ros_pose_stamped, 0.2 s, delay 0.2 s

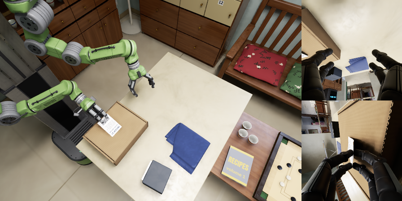R 430 106 116, 87 2 -50, -50 -1 -87, 0, tips 18 -2 145, 18 11 145, -18 7 146, -18 -5 146. L 515 363 185, 38 -8 -92, 39 92 8, 91, tips 18 54 147, 18 -52 147, -18 -53 147, -18 53 147. Base. Camera 904 -46 995, -33 40 -86, 80 61 -2
right_pose: {position: {x: 0.4301, y: 0.1055, z: 0.1158}, orientation: {x: -0.620, y: 0.605, z: -0.349, w: 0.358}}
right_gripper: {position: 0.0000}
right_thumb: {thumb_x: 0.0182, thumb_y: -0.0024, thumb_z: 0.1453}
right_index: {index_x: 0.0184, index_y: 0.0110, index_z: 0.1453}
right_middle: {middle_x: -0.0184, middle_y: 0.0072, middle_z: 0.1463}
right_ring: {ring_x: -0.0184, ring_y: -0.0055, ring_z: 0.1463}
left_pose: {position: {x: 0.5148, y: 0.3629, z: 0.1851}, orientation: {x: 0.205, y: 0.958, z: -0.001, w: 0.200}}
left_gripper: {position: 0.0906}
left_thumb: {thumb_x: 0.0184, thumb_y: 0.0545, thumb_z: 0.1466}
left_index: {index_x: 0.0184, index_y: -0.0521, index_z: 0.1468}
left_middle: {middle_x: -0.0184, middle_y: -0.0529, middle_z: 0.1468}
left_ring: {ring_x: -0.0184, ring_y: 0.0531, ring_z: 0.1468}
base: {forward: 0.0000, left: 0.0000, turn_left: 0.000}

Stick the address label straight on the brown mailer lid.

right_pose: {position: {x: 0.4359, y: 0.1064, z: 0.1210}, orientation: {x: -0.623, y: 0.602, z: -0.347, w: 0.359}}
right_thumb: {thumb_x: 0.0181, thumb_y: 0.0047, thumb_z: 0.1420}
right_index: {index_x: 0.0184, index_y: 0.0011, index_z: 0.1411}
right_middle: {middle_x: -0.0184, middle_y: -0.0060, middle_z: 0.1398}
right_ring: {ring_x: -0.0184, ring_y: 0.0079, ring_z: 0.1399}
left_pose: {position: {x: 0.5360, y: 0.3217, z: 0.1906}, orientation: {x: 0.298, y: 0.945, z: -0.052, w: 0.122}}
left_gripper: {position: 0.0780}
left_thumb: {thumb_x: 0.0184, thumb_y: 0.0486, thumb_z: 0.1465}
left_index: {index_x: 0.0184, index_y: -0.0447, index_z: 0.1468}
left_middle: {middle_x: -0.0184, middle_y: -0.0455, middle_z: 0.1468}
left_ring: {ring_x: -0.0184, ring_y: 0.0456, ring_z: 0.1467}
base: {forward: 0.0001, left: -0.0002, turn_left: 0.000}
